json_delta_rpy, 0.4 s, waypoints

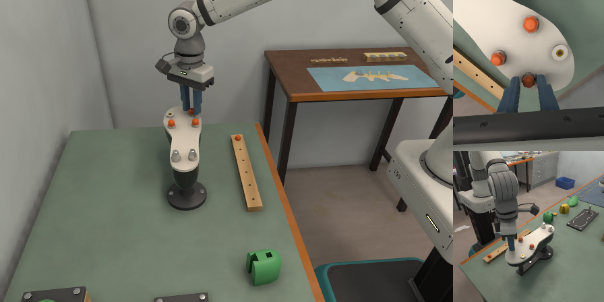R 672 -233 938, -1 0 -100, 80 -60 -1, 24. Camera 666 557 1404, -9 -79 -61, -100 9 2

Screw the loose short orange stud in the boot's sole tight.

{"arm": {"position": {"x": 0.1, "y": 0.1, "z": -0.5}, "rotation": {"roll": 0.4, "pitch": 0.3, "yaw": 55.6}}}
